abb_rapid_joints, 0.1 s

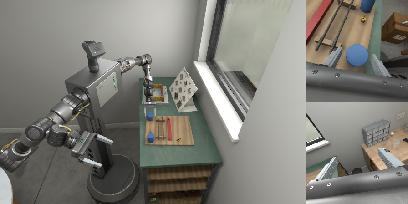R joints -27 79 74 133 -65 -5 -65, 460 -474 557, 93 21 -31, 21 -98 -1, 110. L joints 13 78 -74 119 -4 -2 -142, 299 313 62, 34 -63 -70, -88 -48 1, 77. Torso joints 927. Base. Camera 853 -840 1229, -33 71 -62, 91 42 0
T_ROB_R: MoveAbsJ [-27.3,79.0,74.3,133.4,-64.9,-4.6,-64.7], vmax, fine, tool0;
T_ROB_R: g_MoveTo 110.0;
T_ROB_L: MoveAbsJ [13.1,78.0,-74.2,119.5,-4.1,-2.3,-142.4], vmax, fine, tool0;
T_ROB_L: g_MoveTo 77.2;
Set_torso [926.5];
Set_base [0.0,0.0,0.0];

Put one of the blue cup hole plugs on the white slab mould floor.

T_ROB_R: MoveAbsJ [-27.3,79.0,74.3,133.3,-65.0,-4.6,-64.7], vmax, fine, tool0;
T_ROB_L: MoveAbsJ [13.0,78.0,-74.2,119.6,-4.1,-2.4,-142.5], vmax, fine, tool0;
T_ROB_L: g_MoveTo 38.0;
